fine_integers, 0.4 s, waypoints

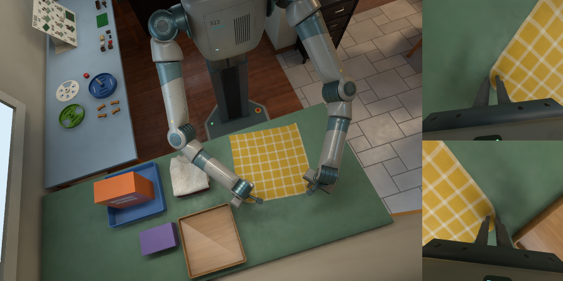R 665 -128 13, 1 0 -100, 64 -77 0, 17. L 696 217 13, 0 0 -100, -78 -63 0, 17. Base. Camera 843 -139 1244, -40 -6 -91, 23 96 -16
66528,-12784,1325,29566,10595,83,1688,69595,21653,1323,-28352,13508,-55,1701,0,0,0

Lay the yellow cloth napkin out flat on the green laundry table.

66140,-12550,1011,29607,10469,78,994,69155,21358,893,-28355,13502,-53,1021,-19,-19,1
